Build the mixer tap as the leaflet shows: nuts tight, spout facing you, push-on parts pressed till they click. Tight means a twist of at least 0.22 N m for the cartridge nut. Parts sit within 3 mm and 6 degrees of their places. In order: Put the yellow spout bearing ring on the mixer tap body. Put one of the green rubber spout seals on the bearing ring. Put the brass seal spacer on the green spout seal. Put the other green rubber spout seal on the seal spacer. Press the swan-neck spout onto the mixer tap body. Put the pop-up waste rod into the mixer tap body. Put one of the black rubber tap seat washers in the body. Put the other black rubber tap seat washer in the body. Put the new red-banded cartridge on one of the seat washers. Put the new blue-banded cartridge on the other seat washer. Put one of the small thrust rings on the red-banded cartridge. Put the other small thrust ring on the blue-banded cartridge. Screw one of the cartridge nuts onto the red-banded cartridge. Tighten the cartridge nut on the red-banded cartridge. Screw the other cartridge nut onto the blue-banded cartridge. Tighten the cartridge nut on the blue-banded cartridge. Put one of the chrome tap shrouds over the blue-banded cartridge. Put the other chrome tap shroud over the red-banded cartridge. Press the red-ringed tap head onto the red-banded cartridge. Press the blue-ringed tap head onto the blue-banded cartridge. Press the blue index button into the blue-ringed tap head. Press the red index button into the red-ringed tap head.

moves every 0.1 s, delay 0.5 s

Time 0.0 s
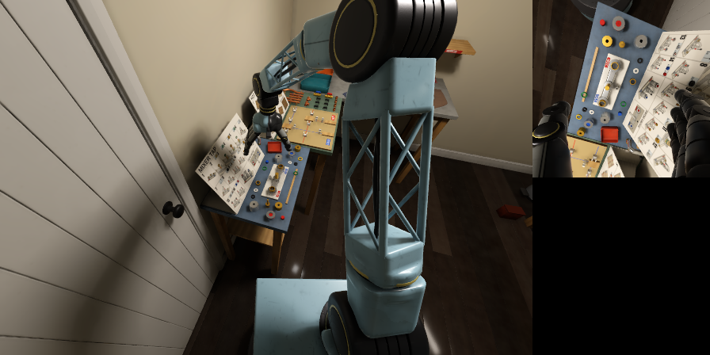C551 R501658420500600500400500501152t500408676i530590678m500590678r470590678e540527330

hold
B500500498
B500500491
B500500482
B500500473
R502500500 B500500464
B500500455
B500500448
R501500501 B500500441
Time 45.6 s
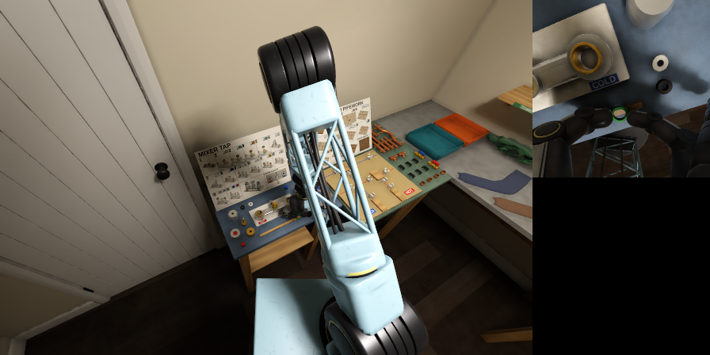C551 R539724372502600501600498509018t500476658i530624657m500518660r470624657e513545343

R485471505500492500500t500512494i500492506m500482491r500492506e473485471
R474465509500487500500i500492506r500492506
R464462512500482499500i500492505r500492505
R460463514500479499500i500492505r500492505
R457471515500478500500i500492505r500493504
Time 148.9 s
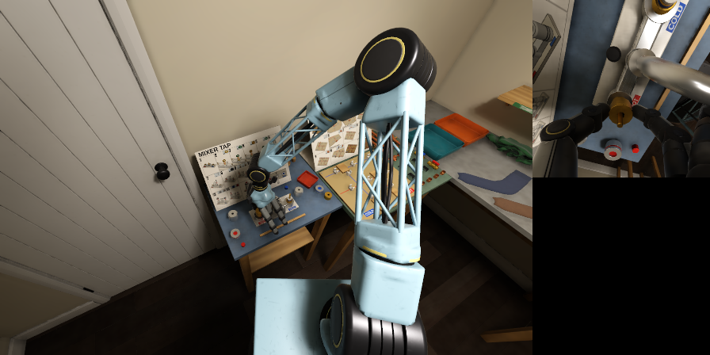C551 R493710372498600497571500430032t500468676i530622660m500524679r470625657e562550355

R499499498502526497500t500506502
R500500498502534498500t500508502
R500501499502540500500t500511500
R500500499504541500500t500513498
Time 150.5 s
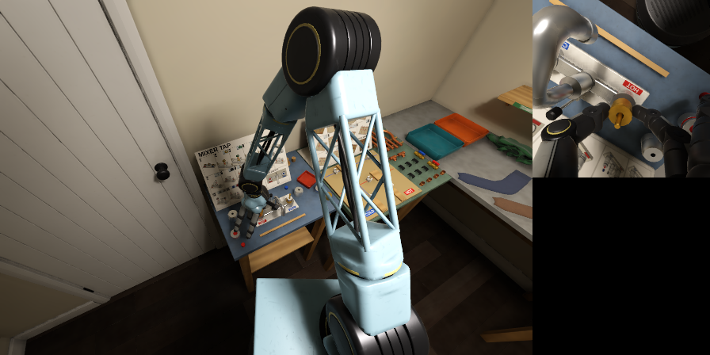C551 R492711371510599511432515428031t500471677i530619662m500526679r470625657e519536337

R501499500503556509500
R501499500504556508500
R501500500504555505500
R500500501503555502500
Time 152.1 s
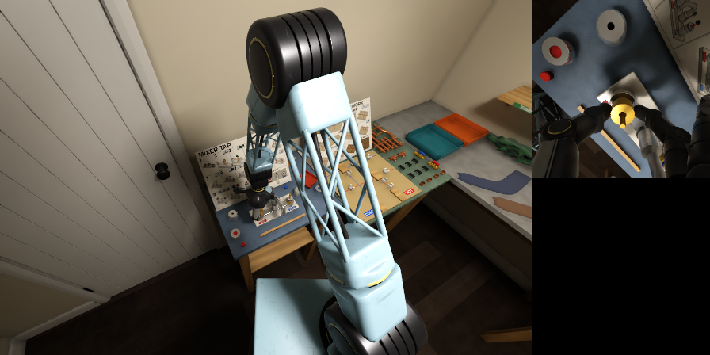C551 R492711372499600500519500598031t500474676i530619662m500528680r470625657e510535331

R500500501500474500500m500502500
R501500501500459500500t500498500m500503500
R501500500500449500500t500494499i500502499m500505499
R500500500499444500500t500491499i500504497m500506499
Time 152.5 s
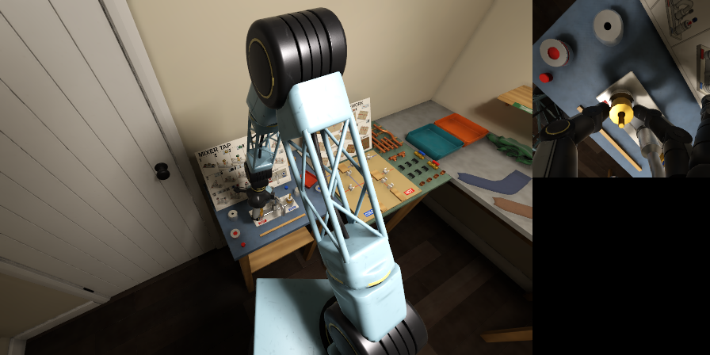C551 R492711372500600500520500598034t500471677i530619662m500529680r470625657e510535331

R499500500498443498500i500504496m500504498
R499500500496443496500t500496500i500504496m500501499
R498500499495444493500t500499500m500500499
R499500499496445491500
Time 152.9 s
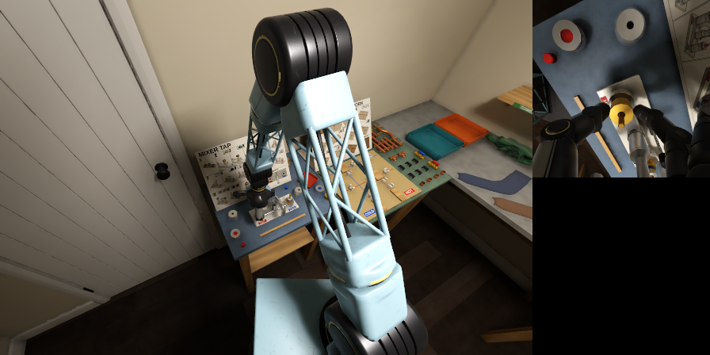C551 R492711372500600500478500597038t500470677i530619662m500531680r470625657e515535334

R499500499498445490500
R499500498501444492500t500501500
R500500498502444495500
R502499498500444499500m500499500
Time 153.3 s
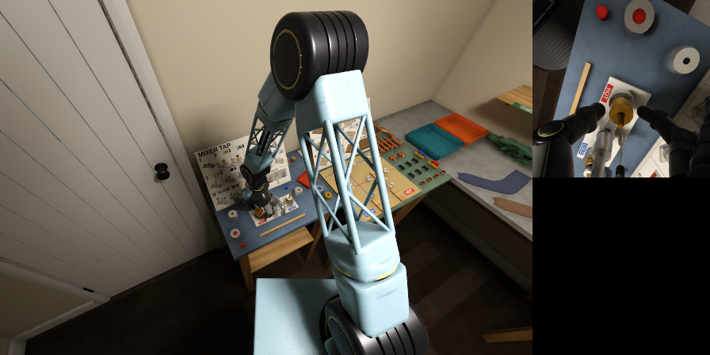C551 R491711372505600498413505549049t500463676i530623658m500535679r470625657e520537338

R502499498498446502500
R502500500497453503500
R502500500496461504500
R501500500495466503500
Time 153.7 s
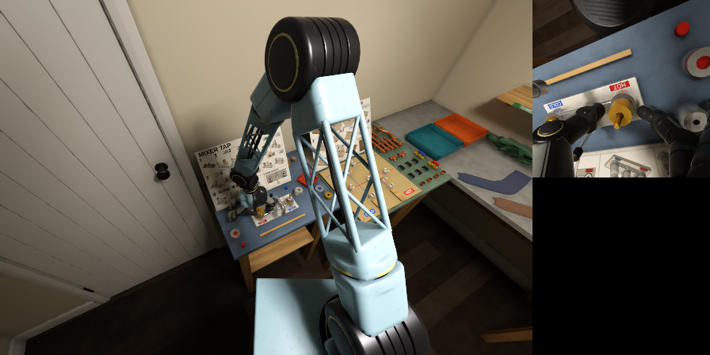C551 R492711371516599505406517471049t500463676i530624657m500535678r470625657e516537336

R503500501494466503500
R502500501494465502500
R502500501494464501500
R501500501495462500500
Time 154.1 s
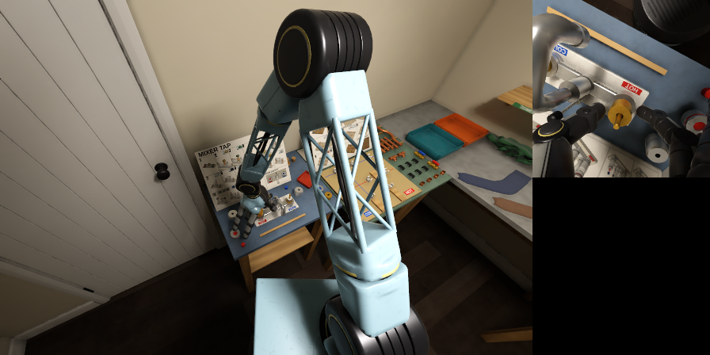C551 R492711371508599512450514414048t500463676i530624657m500534678r470625657e526536339

R500500501496459500500
R500500501497457500500
R500500500499461500500
R500500500500469500500
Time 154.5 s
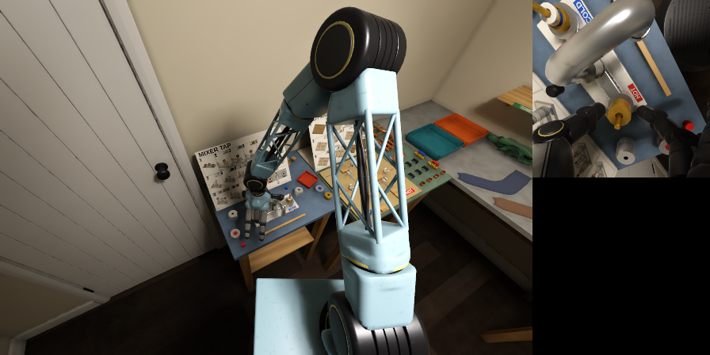C551 R492711371501600505498505400048t500463676i530624657m500534678r470625657e544540347

R500501499500483500500e510507505
R500500500
R500500500500500500500
hold
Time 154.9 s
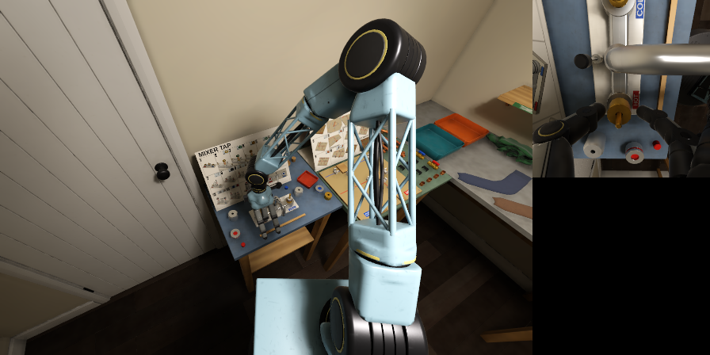C551 R493711371500600500555500416048t500463676i530624657m500534678r470625657e556547353

R500500500t500508500m500493501
hold
Rm500493500
Rt500506499m500491499
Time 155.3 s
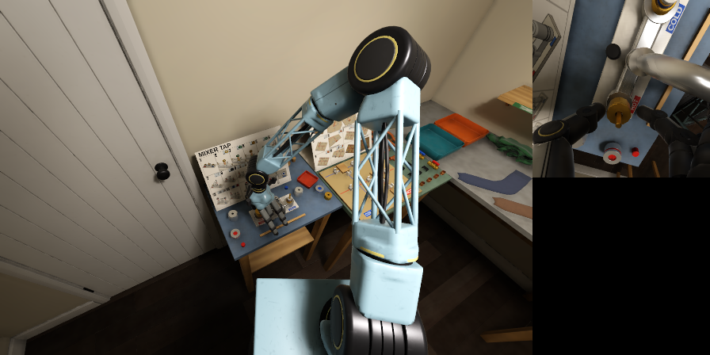C551 R493711371500600500571500430048t500463676i530624657m500534678r470625657e559549354

Rt500508499m500491499
Rt500510499m500491499
Rt500512498m500491499
Rt500513497m500490498
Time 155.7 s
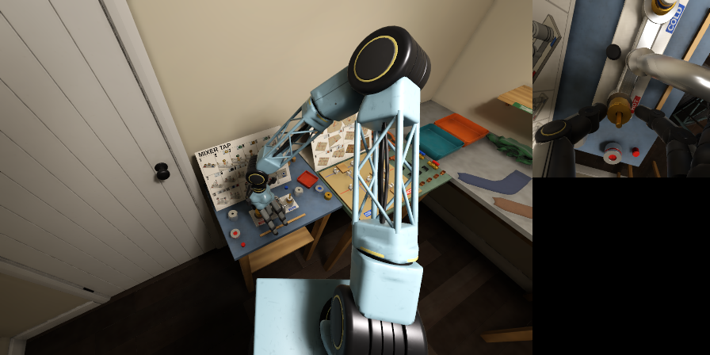C551 R492711372500600500571500430036t500468676i530624657m500528679r470625657e559549354

Rt500514496
Rt500514494
Rt500515494
Rt500514494
hold
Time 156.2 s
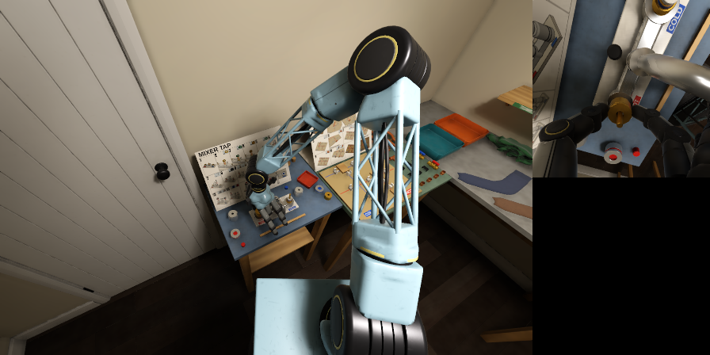C551 R492711372500600500571500430031t500471676i530624657m500525680r470625657e559549354

R501500499500503500500
R501500500500514500500
R500500500500526500500
R500500499501537500500
R500499499502543501500
R500499498504543501500
R500499498505540500500
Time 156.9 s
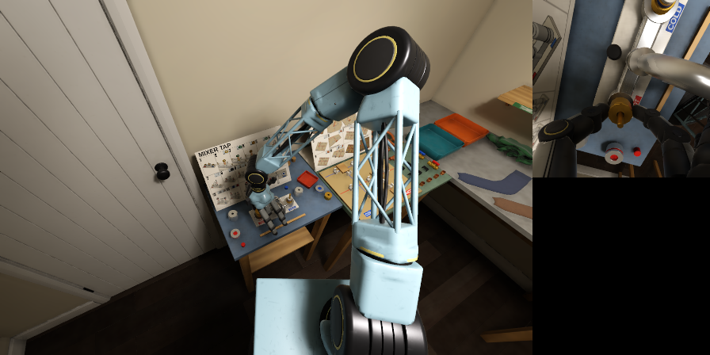C551 R492711372500600500566500425031t500471676i530624657m500525680r470625657e558548354

R499499498506537500500
R499499498507536499500
R499499498507535498500
R498499498506535497500
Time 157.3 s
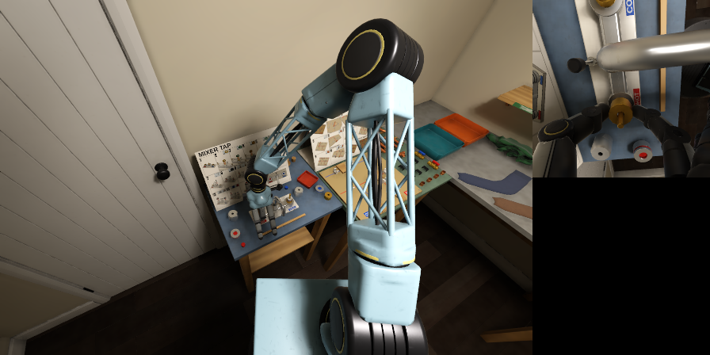C551 R492711372500600503508503400031t500471675i530624657m500525680r470625657e548543350

R498499499506537497500
R498499500505545496500
R498499501504552496500
R498500501501556498500
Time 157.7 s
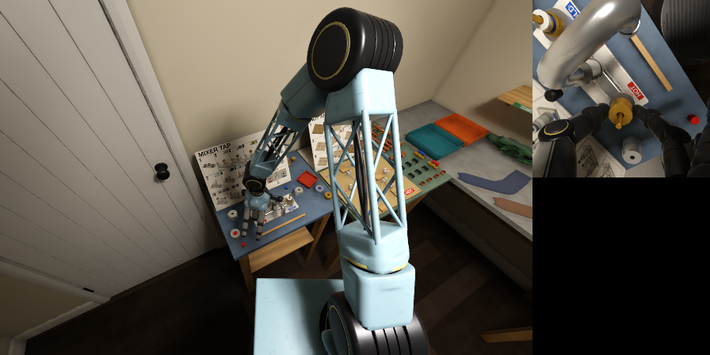C551 R492711372504600509464510407031t500471675i530624657m500526680r470625657e531537342

R499500502500557501500
R500500502500557505500t500500501
R501499501501556508500
R502499501503556509500t500501501
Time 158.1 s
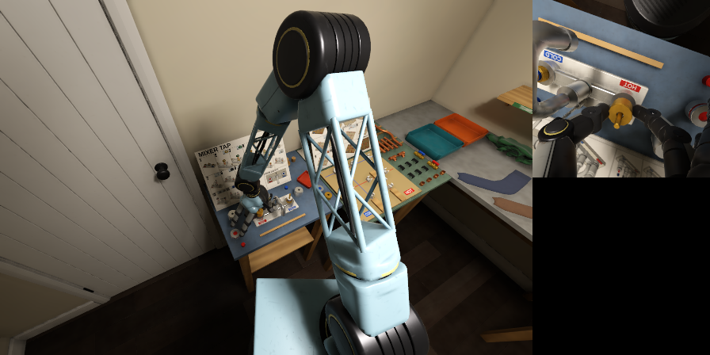C551 R492711372514599509417516447032t500471675i530624657m500526680r470625657e518537337

R502500501504556508500t500504500
R502500500504556505500t500506499
R502500499503556503500t500508498
R501500499502556502500
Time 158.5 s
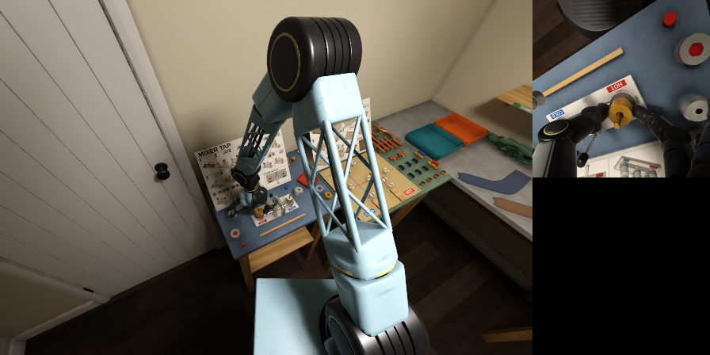C551 R491711372510600498404510525033t500469676i530624657m500525680r470625657e519538339

R501500500501552501500
R501500500500543500500
R500500500500531500500
R500499500500516500500
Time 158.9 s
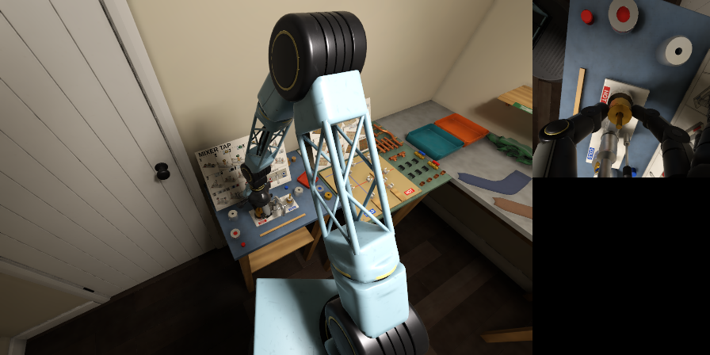C551 R492712372500600500462500592031t500470677i530624657m500525680r470625657e517536335

hold
hold
hold
hold
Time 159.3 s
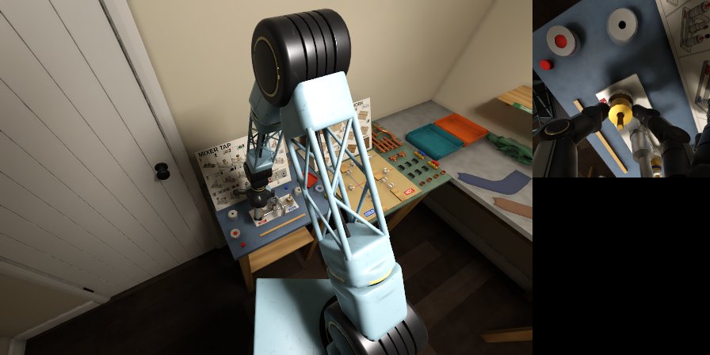C551 R492712373499600500514500599031t500471676i530624657m500525680r470625657e511535332

hold
hold
R500499500500502500500t500501500m500493498
R500499500500504500500t500501500m500498500
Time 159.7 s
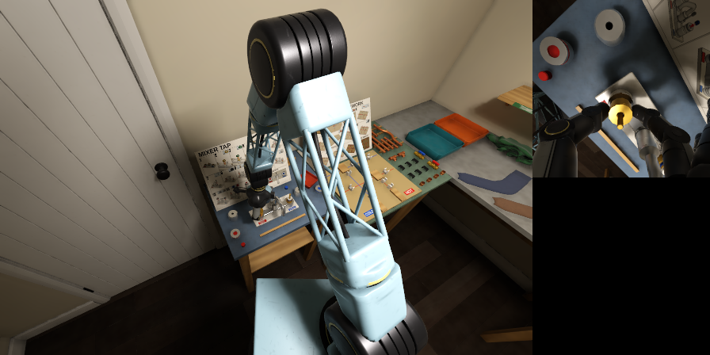C551 R492711372499600500518500598031t500470676i530624657m500525680r470625657e510535332

Rt500499500m500501500
R500499500500498500500
R500499500500487500500t500499500m500501500
R500500500500474500500
R500500500500459500500t500496499m500504499
R500500500500449500500t500494499m500507498
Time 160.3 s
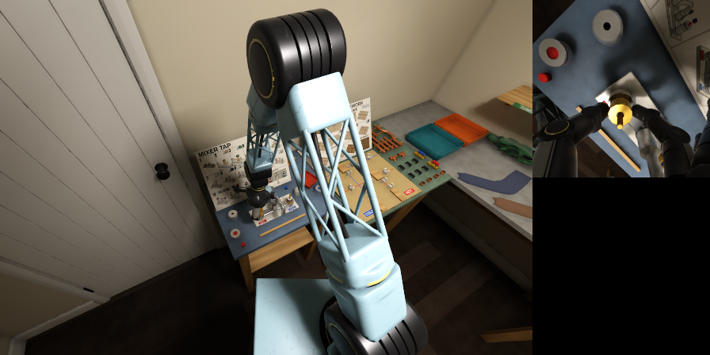C551 R492711373499600500521500598034t500469677i530624657m500527681r470625657e510535331

R500499500499445499500t500492499m500509498
R500500500498444498500t500495500m500506499
R499500500496444496500t500498500m500502499
R499500500495444493500t500501500
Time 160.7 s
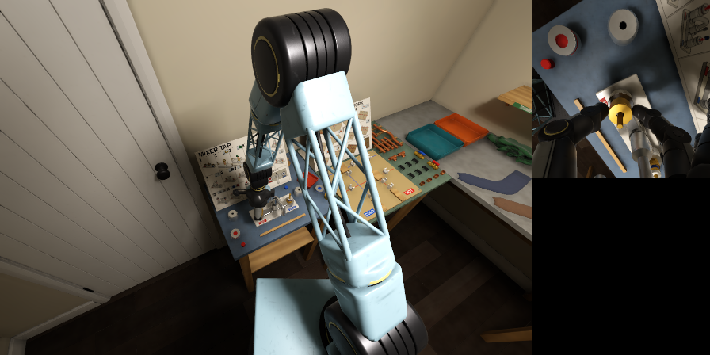C551 R491711373500600500486500599037t500468677i530624657m500528681r470625657e513535333

R498500500497444491500t500502500e498506506
R498501499498444491500
R499500498500445492500
R500500497501445495500
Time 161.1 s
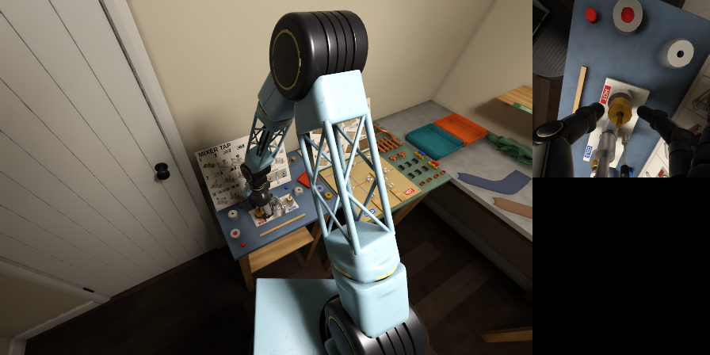C551 R491711372503600498419504558051t500461676i530624657m500535679r470625657e520537337

R501499497501444499500
R502499499499445502500
R502500499497453504500
R502500499495461504500
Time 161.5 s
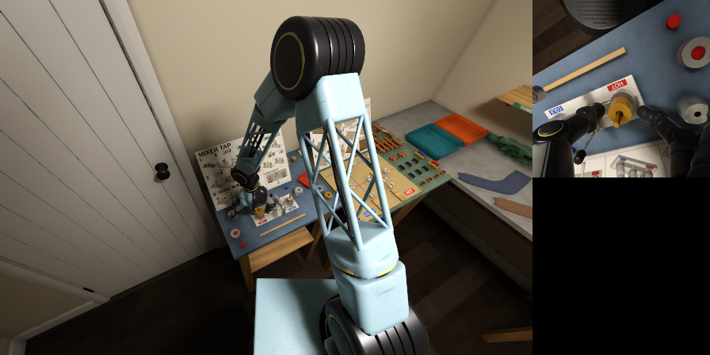C551 R491711372516599503403516480049t500463676i530624657m500535678r470625657e518538339

R501500500494465503500
R502500501494465502500
R501500502494464502500
R501500502494464501500
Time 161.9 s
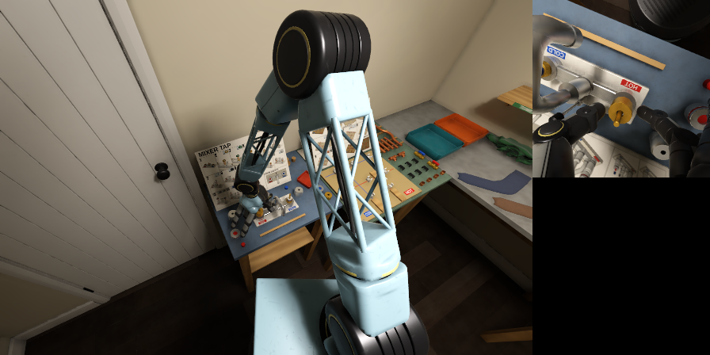C551 R491711371509599512445515418048t500463676i530624657m500535678r470625657e524536339

R501501501495462500500
R501501500496458500500
R501500500498457500500
R501500501499462500500
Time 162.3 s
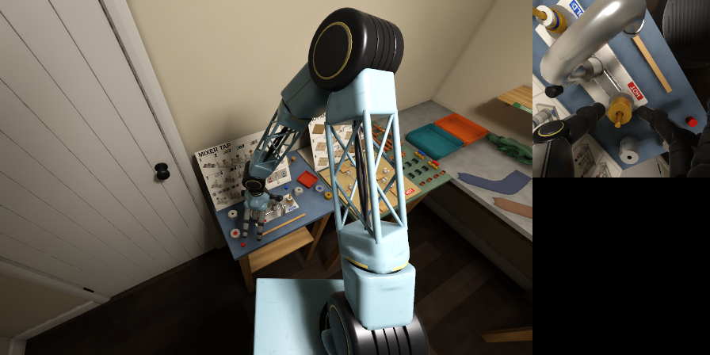C551 R492711371501600506493506400048t500463676i530624657m500535678r470625657e541540346

R500500500500471500500
R500500500500484500500
hold
hold
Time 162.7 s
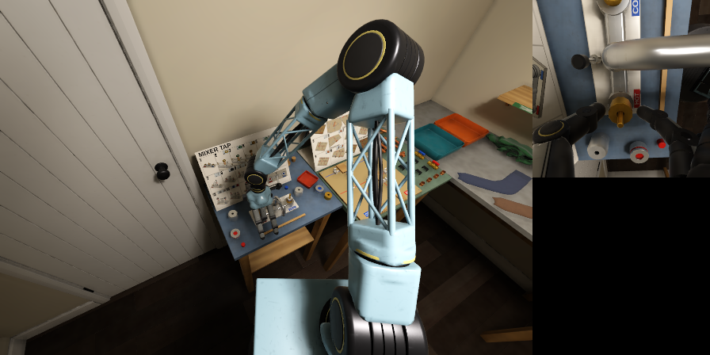C551 R492711372500600500556500417048t500463676i530624657m500535678r470625657e555547353

hold
hold
Rt500508500m500494501
Rm500493501
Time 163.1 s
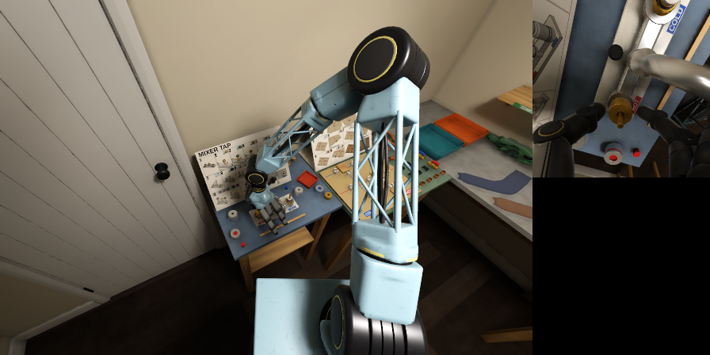C551 R492711372500600500572500430048t500463676i530624657m500535678r470625657e559549355

Rm500493501
Rm500492500
Rt500505499m500491499
Rt500506499m500490498
Rt500508499m500490498
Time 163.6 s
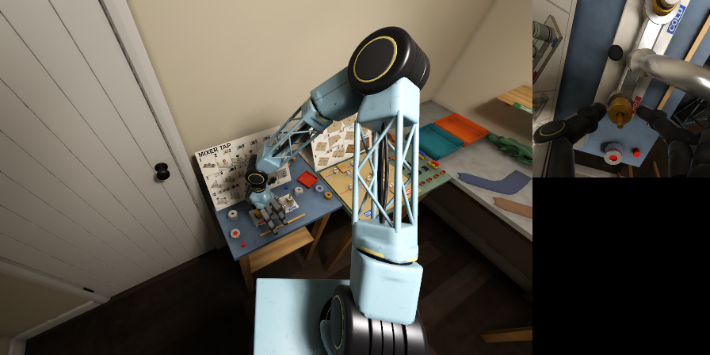C551 R492711372500600500571500430039t500468676i530624657m500531679r470625657e559549355

Rt500509498
Rt500510497
Rt500510496
Rt500511496
Rt500511496
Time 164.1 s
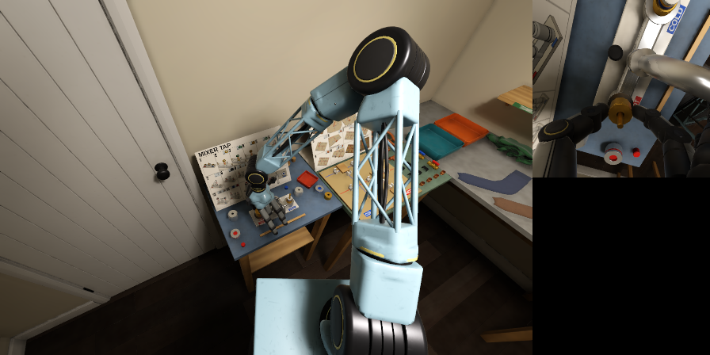C551 R492711372500600500571500430031t500471676i530624657m500526680r470625657e559549355

R500500499500502500500
R500501499500513500500
R500501499500525500500
R500501499501536501500
R500500498502542501500
R500500498503543501500
R499500498504540500500
R499500498506538500500
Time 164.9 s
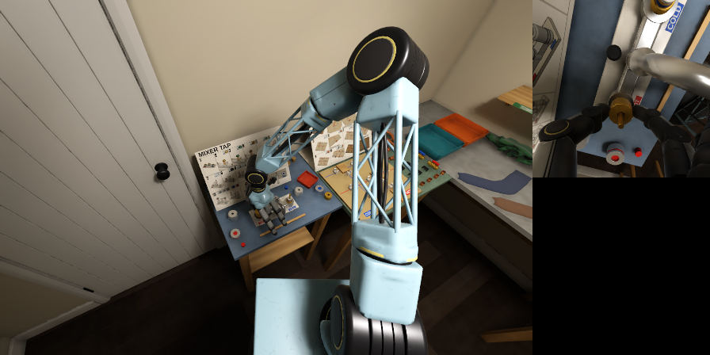C551 R492711372500600500562500422031t500471676i530624657m500526680r470625657e556548354

R498500498507537499500
R498500498507536498500
R498500498506535497500
R498499499506537497500
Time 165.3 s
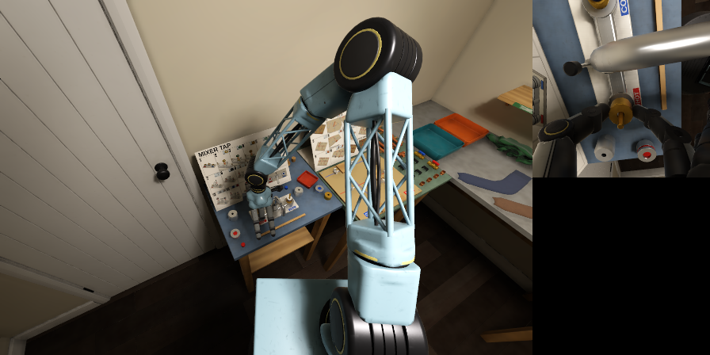C551 R492711372500600503510503400031t500471676i530624657m500526680r470625657e545542348

R498499499505545496500
R498499500503553496500
R499499501501557498500e488506502
R500499501500557502500
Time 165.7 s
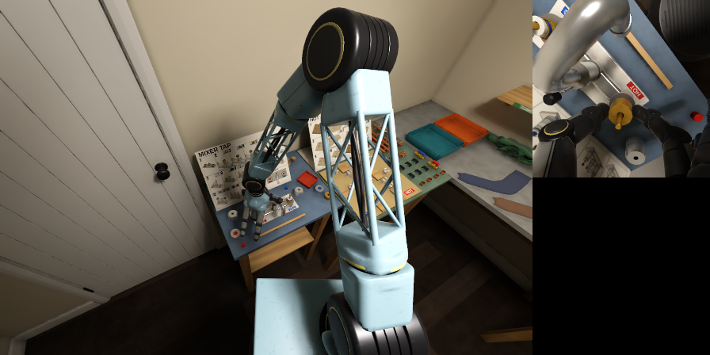C551 R492712371505599510459511410032t500471676i530624657m500526680r470625657e527537340

R501499501500556506500
R501499501501556508500
R502499501502556508500
R502500501504555508500
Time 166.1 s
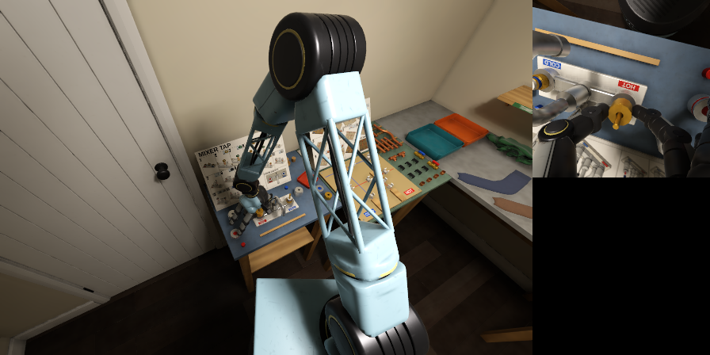C551 R491712371515599507412517456032t500470676i530624657m500526680r470625657e518538338

R501500500504555506500
R501500500503556503500
R500500501502556501500
R500499501501552500500
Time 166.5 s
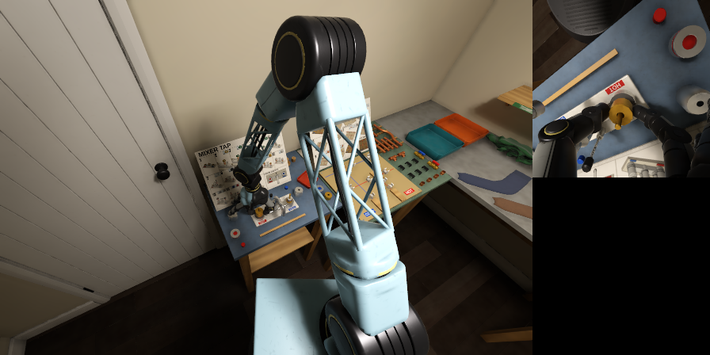C551 R491712372508600497407508535032t500472675i530624657m500527680r470625657e521538339

R500499501500543500500
R501499501500531500500
R501499501501516500500
hold
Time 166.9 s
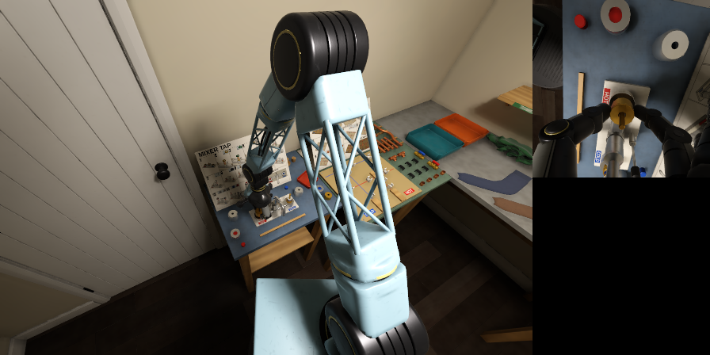C551 R492712372500600499462500592031t500473675i530624657m500528681r470625657e516536335

hold
R501499501500501499500t500498501m500489497
R501499501500502499500t500499501m500495499
R501499501500501500500t500501500m500501500
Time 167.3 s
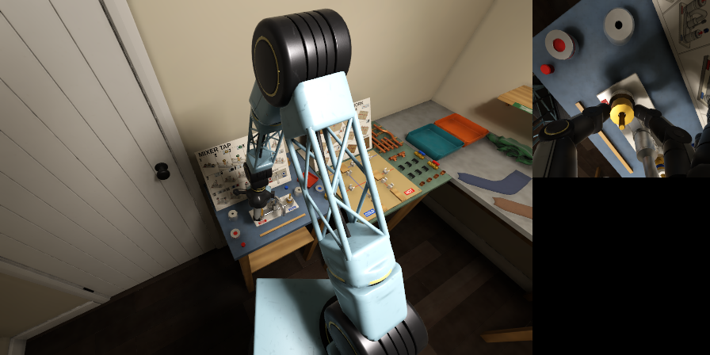C551 R492712372499600500518500598031t500473675i530624657m500528681r470625657e511535332

R500500500500497500500t500502499
R500500500500487500500t500501499m500502500
R500500500500474500500t500500499m500502500
R501500500500461500500t500499500m500503500
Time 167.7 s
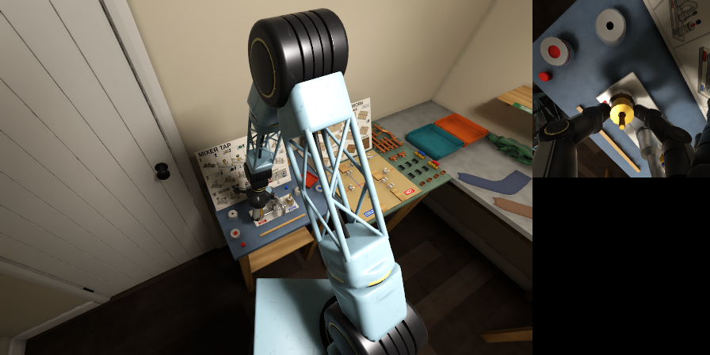C551 R492711372500600500521500598032t500471675i530624657m500527681r470625657e510535331

R500500500500451500500t500495500m500506499
R499500500499447500500t500489500m500508498
R500500500498447499500m500505498
R500501500496447496500t500495500m500501498
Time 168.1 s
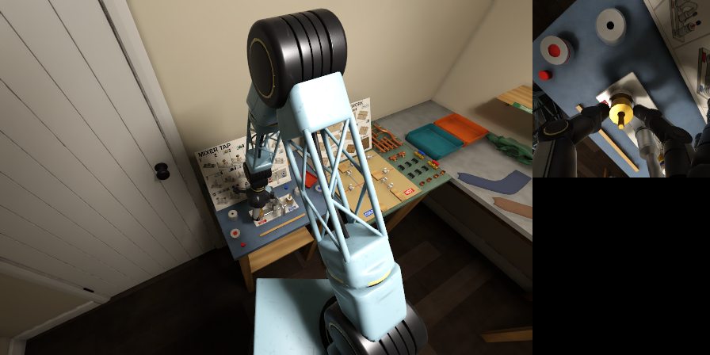C551 R492711372500600500503500600035t500470675i530624657m500529681r470625657e512535332

R499501500496447494500t500500501m500499499
R497501500496447492500t500502501
R498500500498447491500t500503500
R498499498500447492500t500502500
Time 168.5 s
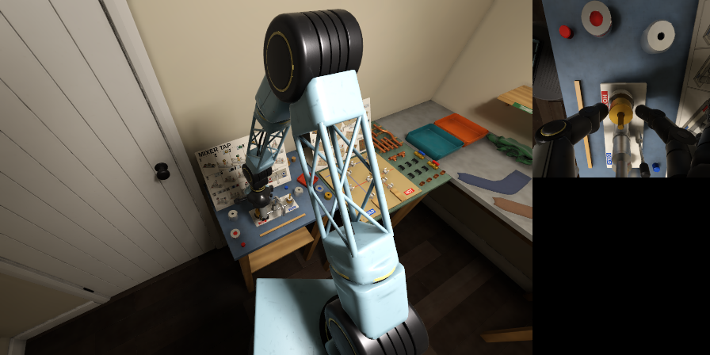C551 R491711372500600500443501582048t500464675i530624657m500535679r470625657e520536337

R498499497501447494500
R500499497501448497500
R501500498500449500500
R502500499499457502500
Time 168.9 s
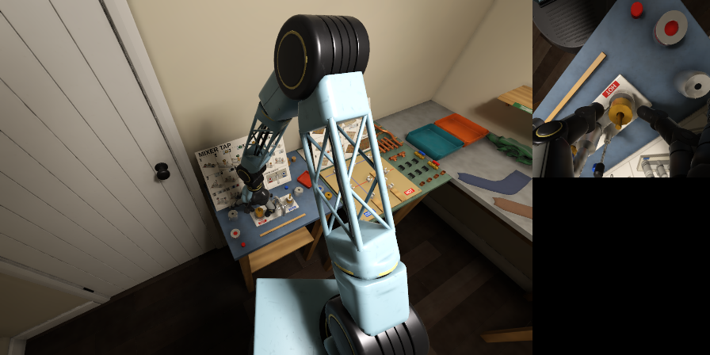C551 R491712372512599499401512508050t500462676i530624657m500535678r470625657e519539339

R502500500498468502500
R501500500499482502500
hold
hold
